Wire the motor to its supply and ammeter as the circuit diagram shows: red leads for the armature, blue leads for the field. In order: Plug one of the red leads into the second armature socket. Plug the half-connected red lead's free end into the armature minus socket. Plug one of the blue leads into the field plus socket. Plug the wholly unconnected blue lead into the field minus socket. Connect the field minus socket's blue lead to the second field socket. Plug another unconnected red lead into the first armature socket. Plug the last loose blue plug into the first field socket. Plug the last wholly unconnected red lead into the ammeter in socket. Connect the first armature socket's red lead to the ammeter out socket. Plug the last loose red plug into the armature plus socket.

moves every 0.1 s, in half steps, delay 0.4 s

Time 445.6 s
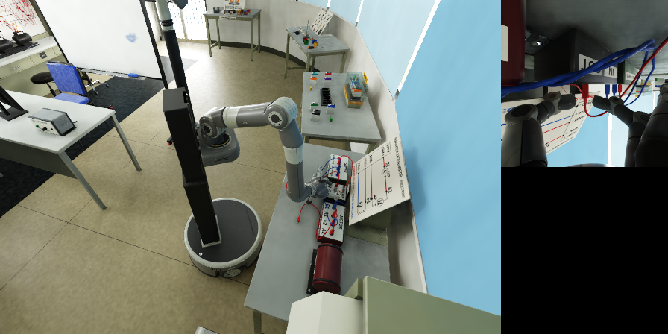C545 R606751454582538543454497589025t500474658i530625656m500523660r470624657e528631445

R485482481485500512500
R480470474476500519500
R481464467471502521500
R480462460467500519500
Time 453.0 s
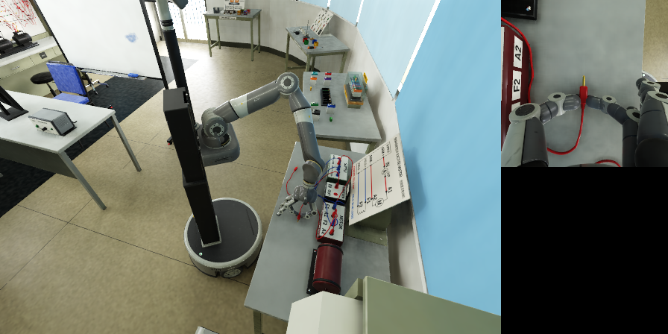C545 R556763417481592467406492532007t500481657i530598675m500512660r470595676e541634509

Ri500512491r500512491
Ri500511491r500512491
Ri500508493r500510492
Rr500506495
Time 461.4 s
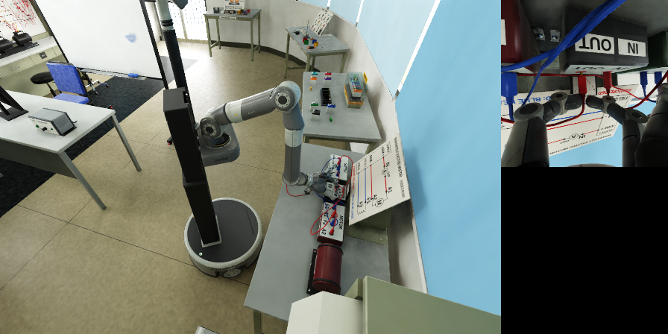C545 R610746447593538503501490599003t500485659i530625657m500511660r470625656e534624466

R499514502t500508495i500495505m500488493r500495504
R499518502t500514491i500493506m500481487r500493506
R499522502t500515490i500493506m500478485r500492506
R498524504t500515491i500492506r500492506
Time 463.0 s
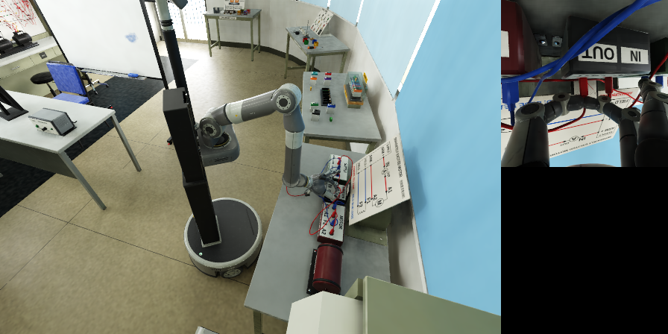C545 R610748446593537503500491600000t500488656i530601674m500505657r470599673e535627466

R463488490t500492500i500507494m500505501
R477490492t500498499i500501499
R495498497t500501499i500502498
Ri500501499
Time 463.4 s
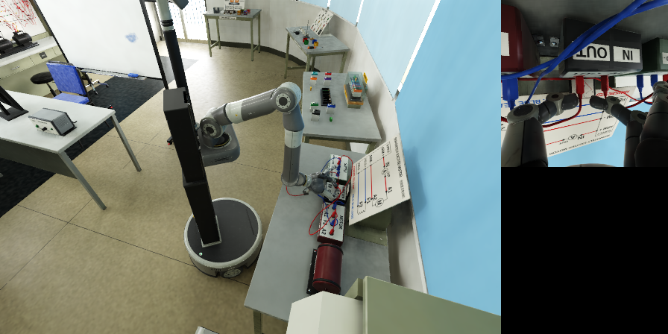C545 R608747447593538504500490599021t500476659i530622660m500521659r470622660e534625466

Rt500502500
hold
R498498499499500502500
R485490494495500513500
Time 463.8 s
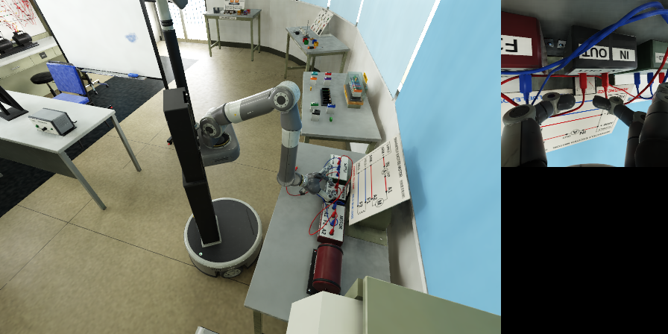C545 R603746446593538503501490599027t500473658i530624658m500523660r470624657e532623464

R472478488492502523500
R468468483488502528500
R467466476483500532500
R466462471481500533500
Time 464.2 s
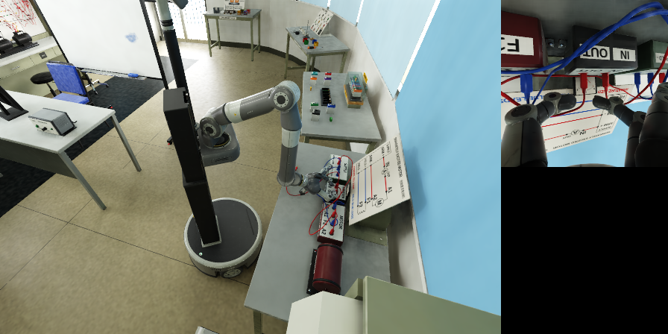C545 R603746445592540503501490600025t500475658i530624658m500523660r470624657e532623465

R463458467478500529500
R458456464475498526500
R456456463475496523500
R456460477483492520500
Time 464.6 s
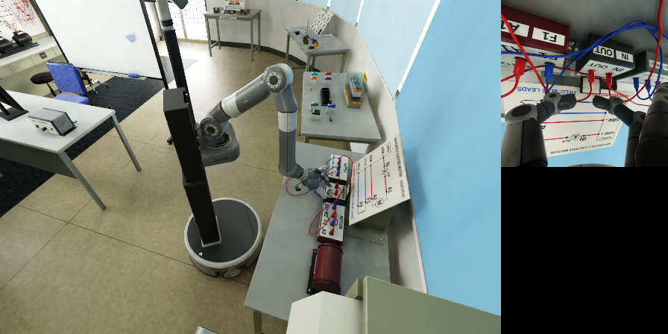C545 R595739441581558498502501600025t500475658i530624658m500523660r470624657e525609475

R459466497492486516500
R467482516500480513500
R476498537504474513500
R482510561505470516500
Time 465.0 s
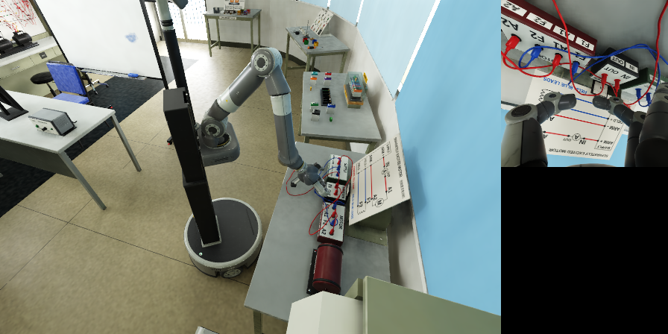C545 R586730434570570488497519598025t500475658i530624658m500523660r470624657e514597484

R483516577504468518500
R479520588503470515500
R477524592503472515500
R479528593502472517500
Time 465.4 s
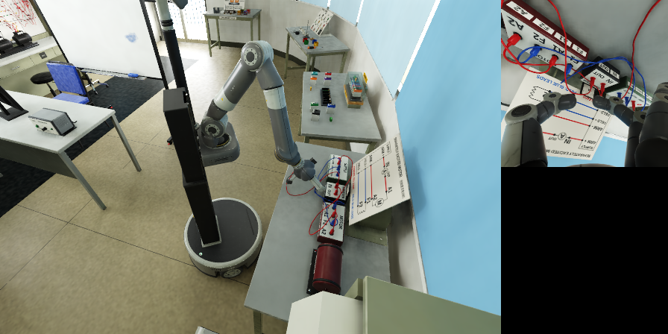C545 R579727439564577499478518596025t500475658i530624658m500523660r470624657e505590483

R481532592502472517500
R483536593503472515500
R486540592502474514500
R485546589501474516500
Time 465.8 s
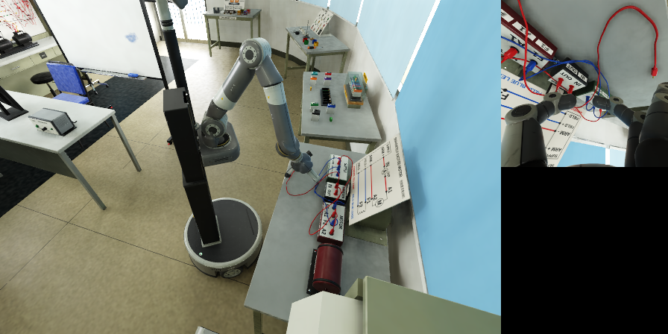C545 R574732459552584514455513589025t500475658i530624658m500523660r470624657e504589485

R483548588501474516500
R482552583501474516500
R482554578499474515500
R484556573499474515500
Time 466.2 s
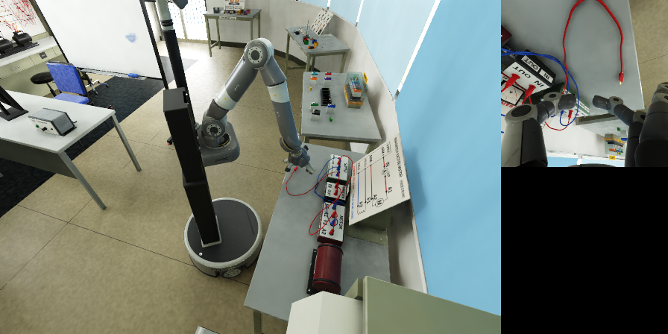C545 R570741480538589524437506578025t500475658i530624658m500523660r470624657e507591491

R488554562497478514500
R490546540498486508500
R495536522500492504500
R498520508
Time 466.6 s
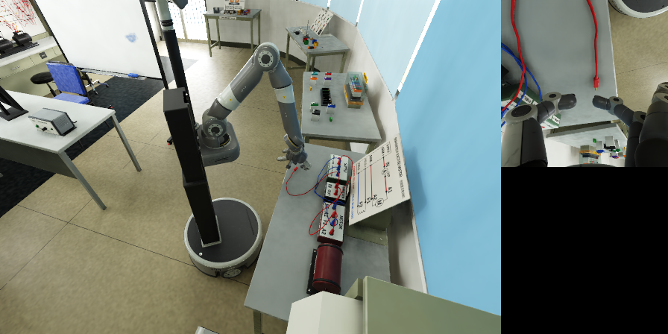C545 R566753498521593530422498563025t500475658i530624658m500523660r470624657e515597499

R498508504
R499502502
R497502501
hold
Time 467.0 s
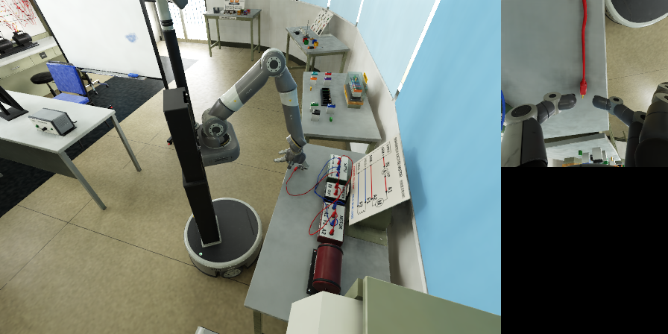C545 R564762506512594530417493555025t500475658i530624658m500523660r470624657e523605504

R500500500
hold
hold
R501500498
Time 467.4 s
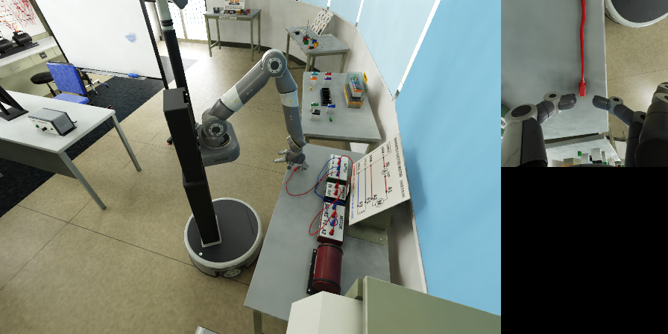C545 R563763507512594530417493555025t500475658i530624658m500523660r470624657e523606504

hold
hold
R501500498
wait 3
R500512500
R499526502
R499528502
R500522500
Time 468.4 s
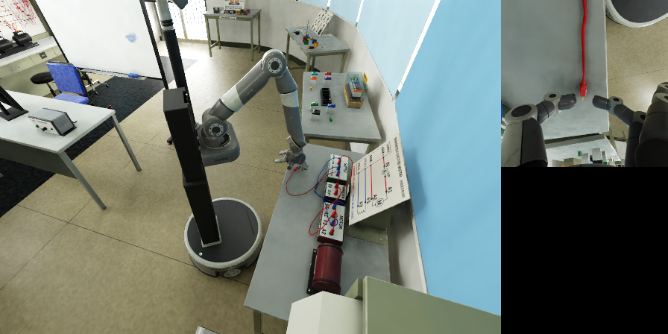C545 R564763506513594531417493555025t500475658i530624658m500523660r470624657e524606504

R500518500
R502514501
R500508500
R497506501
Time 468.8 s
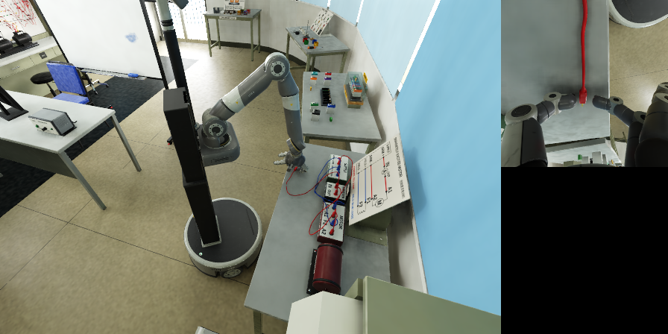C545 R564768506512594530417493555025t500475658i530624658m500523660r470624657e526609504

Rt500499502
hold
Rt500501502i500501499m500496500
Rt500503501m500495500
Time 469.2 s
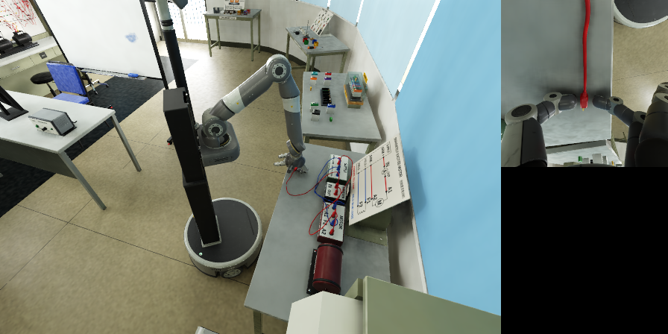C545 R564770506513594530417494555024t500476656i530624658m500523660r470624657e528611503

Rm500495500
Rt500503501m500495500
Rm500495500
Rt500502501m500495500
Rt500503501m500495500
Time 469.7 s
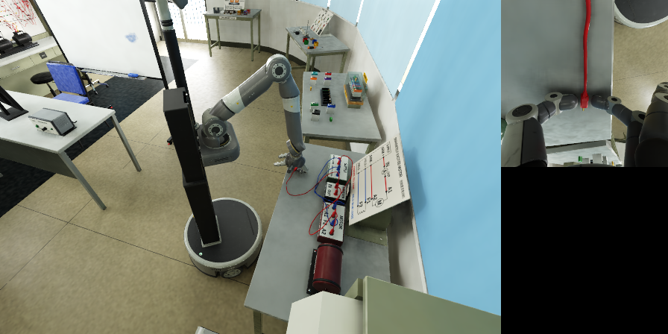C545 R564770506513594530417494555019t500477657i530623659m500520660r470624657e528611503

Rt500503501m500495500
Rt500501500m500496498r500499501
Rt500505498i500498501m500488493r500495504
Rt500510494i500495504m500481487r500493506
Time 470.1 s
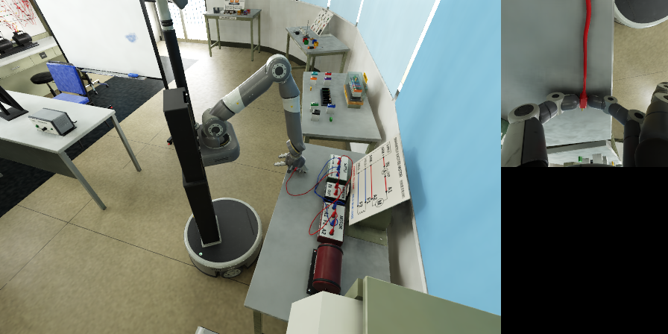C545 R564770506513594530417494555011t500480657i530623659m500514660r470624657e528611503

Rt500511494i500492506m500480486r500492506
Rt500513494i500494505m500479487r500492506
Rt500512495i500496503r500492506
Ri500498501r500492505
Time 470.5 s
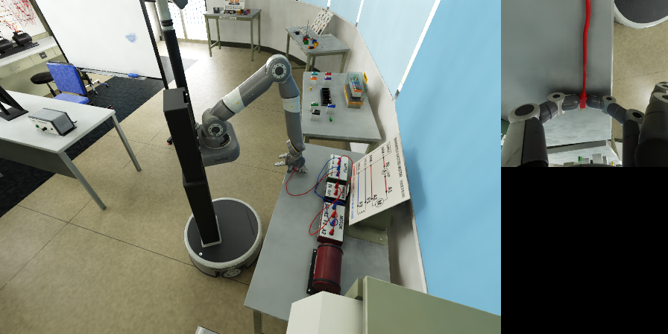C545 R564770506513594530417494555008t500481656i530620661m500512660r470622659e528611503

R498498499r500492505
R498494499i500498501r500492505
R500486500t500511495i500495503m500481489r500492505
R498480499t500507497i500493504m500486493r500492504
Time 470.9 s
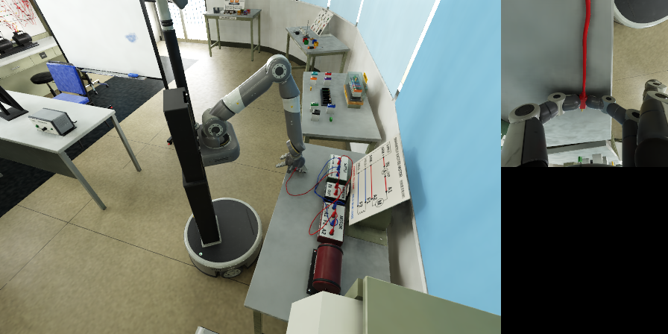C545 R564770506513594530417494555007t500482656i530610669m500512659r470612666e528611503

R498476499t500505498i500493504m500491495r500491504
R500476500r500492504
R500484500t500505498i500497501m500490495
Ri500498501r500498501
